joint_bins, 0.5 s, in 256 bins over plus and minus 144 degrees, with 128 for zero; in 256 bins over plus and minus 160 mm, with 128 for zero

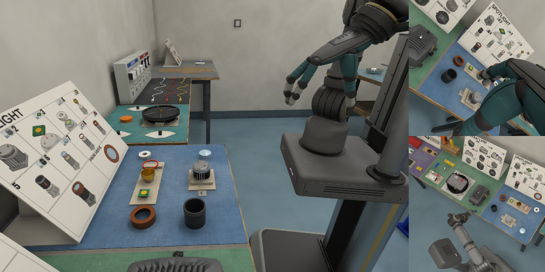R joints -45 -5 32 94 -34 82 80, 226 335 1134, 0 0 -100, 100 0 0, 81, tips 13 -10 103, 18 89 104, 3 89 105. Torso joints 505. Base. Camera 377 730 1256, 12 -88 -45, -99 -13 0

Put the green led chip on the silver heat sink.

131 129 124 129 128 122 123 215 128 137 129 128 119 129 128 118 128 128 128 128 128
